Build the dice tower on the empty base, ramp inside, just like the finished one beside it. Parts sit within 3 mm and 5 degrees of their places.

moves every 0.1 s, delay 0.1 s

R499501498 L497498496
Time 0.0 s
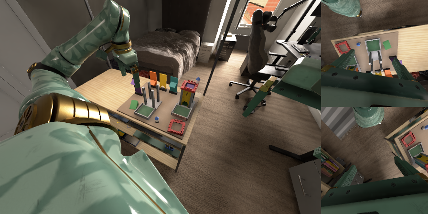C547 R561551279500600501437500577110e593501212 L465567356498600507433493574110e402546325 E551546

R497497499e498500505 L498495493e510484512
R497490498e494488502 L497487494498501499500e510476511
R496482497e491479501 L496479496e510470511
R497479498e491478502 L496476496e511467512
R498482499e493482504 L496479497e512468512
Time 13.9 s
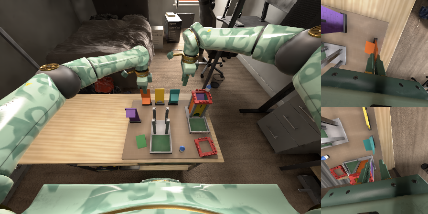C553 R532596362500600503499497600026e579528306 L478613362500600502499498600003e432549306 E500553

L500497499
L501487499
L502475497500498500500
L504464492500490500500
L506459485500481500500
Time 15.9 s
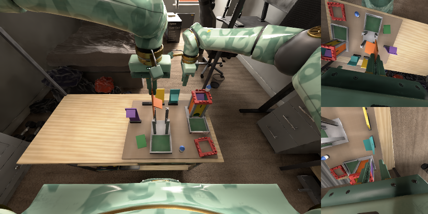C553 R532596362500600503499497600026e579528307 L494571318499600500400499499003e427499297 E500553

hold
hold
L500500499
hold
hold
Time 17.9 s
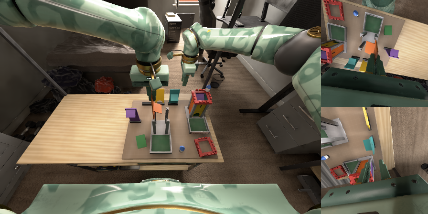C553 R532596362500600503499497600026e579528307 L493579317500600500400500497003e426503298 E500553

L499545500
L498549500500500501500
L498548500
L498539500
L499528500501500501500
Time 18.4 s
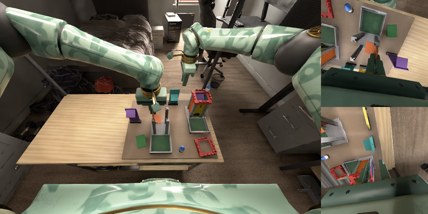C553 R532596362500600503499497600026e578528306 L492603317500600499400500498003e428517304 E500553

L499519499
L499512498500500501514
L499506499
hold
hold
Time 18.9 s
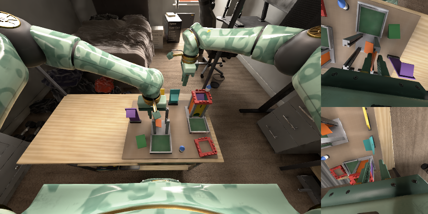C553 R532596362500600503499497600026e579528306 L492611317500600499400499498017e430523305 E500553

hold
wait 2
R493505500 L500496499
R486511501 L501493499
R478519502499500501500 L500488500
R474525501 L500484500
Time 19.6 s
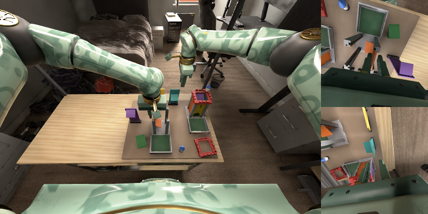C553 R529599362500600503499497600026e576530307 L492610317499600500400499498017e429522305 E500553

R481528500 L501484500
R493526499 L501486500
R499520499 L501490500
R500513499501500500474 L500494500
R500506499 L499497500
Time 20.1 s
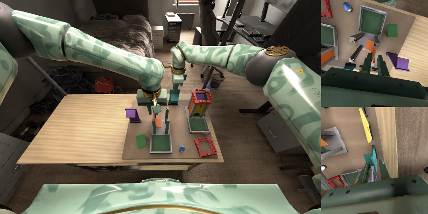C553 R521612362499600502499498600026e568539309 L493602318499600500400499498017e429517304 E500553

R500502499
hold
R500498500 L500499500501501500500
R500488499 L496497501501507500500
R500475497500502500500 L490494501500515500500
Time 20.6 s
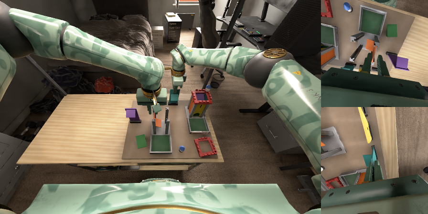C553 R521614362499600503499497600003e568540308 L492602318499600500400499498017e429517304 E500553

R500464488499512500500 L482489502500525500500
R499457477499524500500 L477486503500533500504
R499452467499534500500 L474488504500537500500
R500450460498540501500 L474493504500538500509
R501450458498543501500 L475498505501538501500
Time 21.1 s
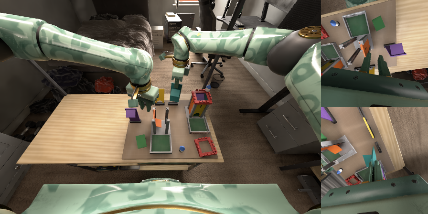C553 R521595354500600503530497595003e576527307 L483596320500600501411500546021e417519301 E500553

R500452457498543500500 L476502505501538501513
R497455457498544500500e515482491 L476507505500539501500
R493462458498543500500e509486493 L476511505500538501511
R484476461498540500500 L478514504500535501500
R477490463498536499500 L480513502501531501504
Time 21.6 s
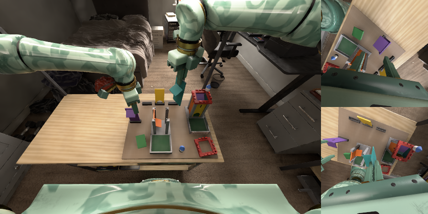C553 R520571332500600501589500545003e587515302 L470598322500600501463499593054e404527297 E500553

R475502471499528499500 L485511501501522501500
R478507480499519500500 L491507501501514500500
R487510489499510501500 L497503500500506500500
R494511495500504501500
R498507498
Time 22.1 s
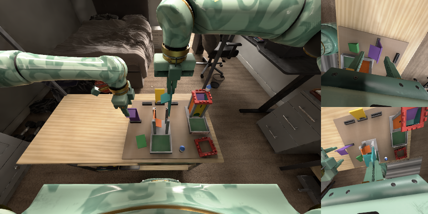C553 R510571318500600499600500501003e581517304 L463604323500600502498498600058e398533294 E500553

hold
hold
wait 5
L500499499
hold
hold
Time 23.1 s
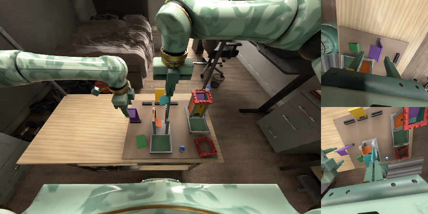C553 R509573318500600500600500501003e581518304 L463603323500600502498498600058e398533294 E500553

hold
R500502499501500499500
R500505498
R499504498501500499500
R498502499
R497501500
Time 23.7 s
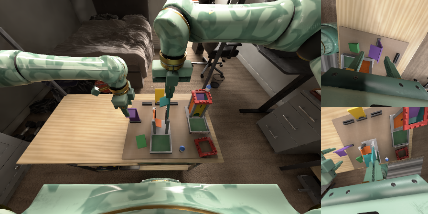C553 R509574318501600501600499501003e580518304 L463603323500600502498498600058e398533294 E500553

R497501500
R499502499
R501503499
R501503499
R501501499
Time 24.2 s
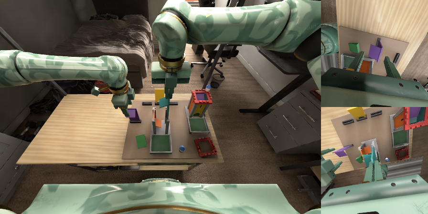C553 R509576318502600501600498501003e579519305 L463603323500600502498498600058e398533294 E500553

hold
hold
R500509500
R500521501
R501536501500501501500
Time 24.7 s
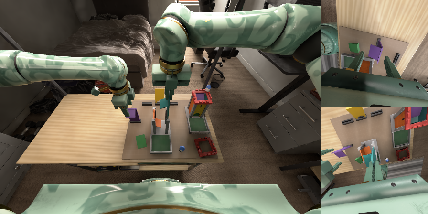C553 R509579318502600501600498501003e580520305 L463603323500600502498498600058e398533295 E500553

R501546500
R501550499
R500548499
R501537499
R501527499
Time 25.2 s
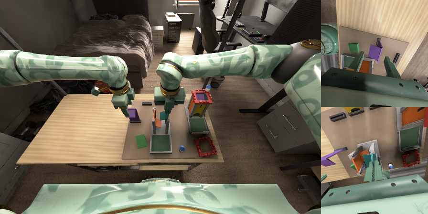C553 R509603318501600500600499500003e580534307 L463603323500600502498498600058e398533294 E500553

R501518498500500501500
R500512499500500500514
R500506499
hold
hold
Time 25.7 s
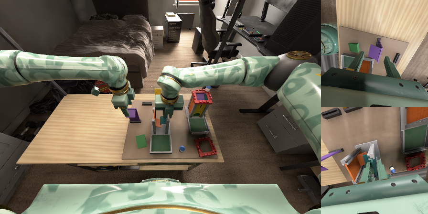C553 R510611318501600501600499500017e580540307 L463603323500600502498498600058e398533294 E500553

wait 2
R500494500 L500509500500501500500
R500488500 L501519501
R500482499 L502525501
R501480498 L502526501
R501483499 L501521500
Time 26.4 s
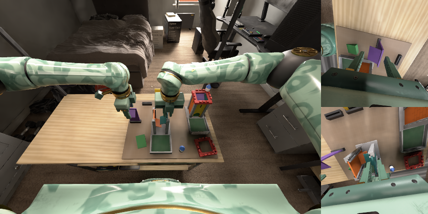C553 R510606318500600501600500500017e580538307 L464610323500600502499498600058e399538295 E500553

R500489499 L500513499501500500460
R500495499 L500506499501500500460
L500502499500500500460
R500499500 L500501500500500500490
R500499501500501500500 L500501500500500500490
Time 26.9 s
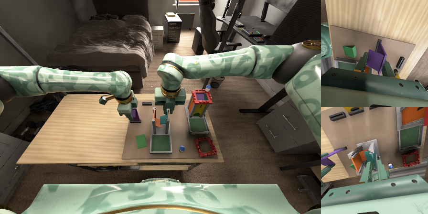C553 R510601317501600501600499500017e581535307 L464617324499600503499497600037e400542296 E500553

R500498506500506500500 L500500499500500500490
R500496514500514500500
R500493524500524500500
R500491532500533500504 L500498500
R501491537500538500500 L500488500
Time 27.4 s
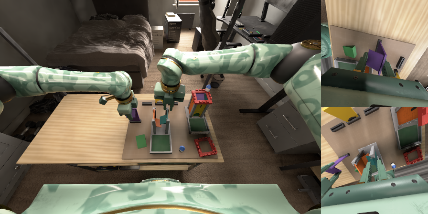C553 R510599323501600500598499480017e580534307 L464617323499600503499497600037e400542296 E500553

R502492538500539500500 L502474501
R501494538500540500500 L510462506
R500496538501540500500 L520456512500500500500
R499497539501539500500 L527455516
R499498538501538500504 L532454518
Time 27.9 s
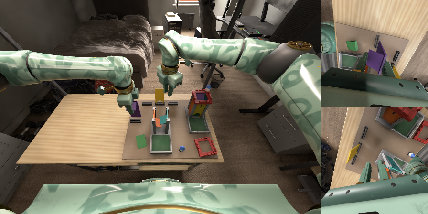C553 R510596344501600499559499420021e573536308 L468602326500600502499498600037e403533297 E500553

R499498534501534500500 L533454518
R500498529501530500500 L534452517500500500500
R500499521501521500500 L538453511
R500501513501513500500 L541459500499500500500
R500501506501506500500 L537476481
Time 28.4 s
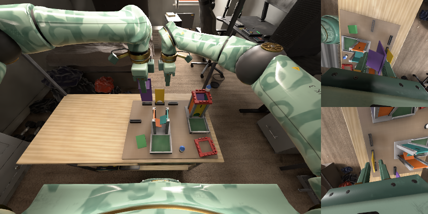C553 R509595360500600498505498400025e560537309 L486577335499600501499499600037e422518303 E500553

R500500501501502500504 L530493467
L521504468
L514508477
R500500500500500500497 L507510487
L503509494
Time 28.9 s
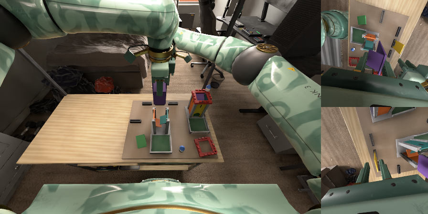C553 R509595362500600499499499400029e559537309 L501573323499600501499499600037e432512303 E500553

L501505498
hold
L500500499
hold
hold
hold
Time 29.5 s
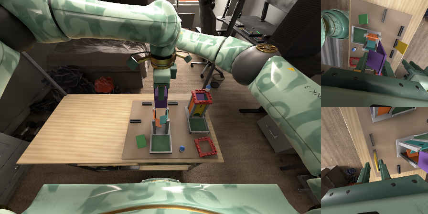C553 R509596362500600499499499400026e558537309 L502576322499600500499500600037e432514303 E500553

L499502499
L499504499500500499500
L498504498
L498501497
L499500496
L501500495
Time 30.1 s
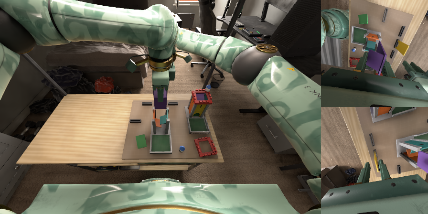C553 R509596362500600499499499400026e558537309 L501578321500600501499499600037e431515304 E500553

L501502498
L501503501
hold
L500501500
hold
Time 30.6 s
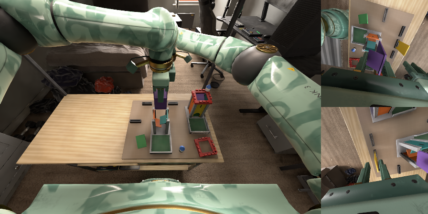C553 R509596362500600499499499400026e558537309 L501579321500600500499500600037e431515304 E500553

hold
L500509499
L500521500
L501536501
L501548502500499500500
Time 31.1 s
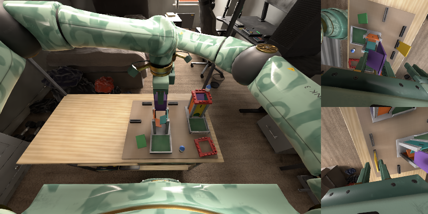C553 R509596362500600499499499400026e558537309 L501583321500600500499500600037e431518305 E500553

L500551501
R500499500 L499548500
L500538499501500500500
L500529498
L500519498
